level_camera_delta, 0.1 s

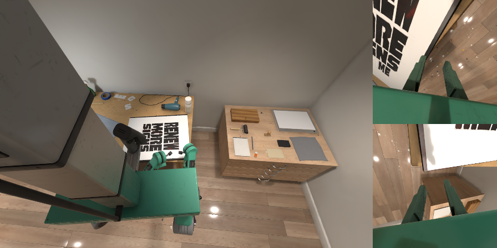R 19 1185 572, 6 94 35, -27 -32 91, 40. L -219 1187 515, -8 94 32, 32 33 -89, 40. Base. Camera 2040, -2 80 60, 100 2 0

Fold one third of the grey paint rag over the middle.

R530495512480493498499 L563494505483497490501 B500500500
